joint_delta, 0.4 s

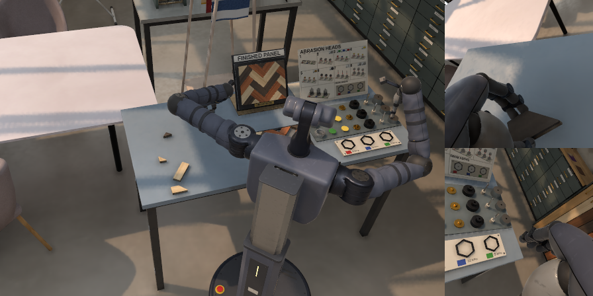R joints 78 36 -31 98 52 -115 33, 572 -254 361, 0 0 -100, 100 0 0, 96, tips 15 -12 123, 21 106 124, 4 106 125, -13 107 122, -28 104 102. L joints 94 82 -111 101 52 -88 115, 436 576 65, 0 1 -100, -1 -100 -1, 30, tips 15 -23 124, 24 -68 126, 6 -69 125, -10 -42 56, -22 -42 51. Torso joints 702. Base. Camera -1034 -210 1530, 63 29 -72, 47 -88 5

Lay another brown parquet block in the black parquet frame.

Rt500500500 L504436484648467488519485t502483496i499509498m499508498r500499499l501500501 B500500500
